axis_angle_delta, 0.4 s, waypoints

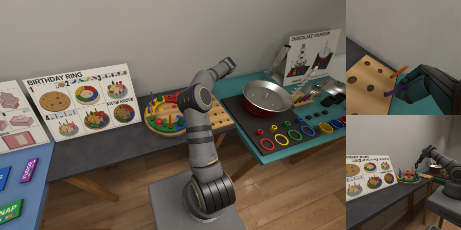R 574 -298 81, 0 0 -100, 95 -32 0, 3, tips 12 29 104, 18 45 106, 3 43 103. Base. Camera 12 134 617, 60 -20 -78, -32 -95 0

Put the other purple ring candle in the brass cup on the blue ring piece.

position: 0.2 0.5 3.0; rotation: 0.07 -0.14 0.99 0.4; gripper: 0.0; thumb: 0.2 1.0 -0.3; index: -0.1 -1.0 -0.4; middle: 0.0 0.0 0.0
base: 0.0 -0.1 0.0
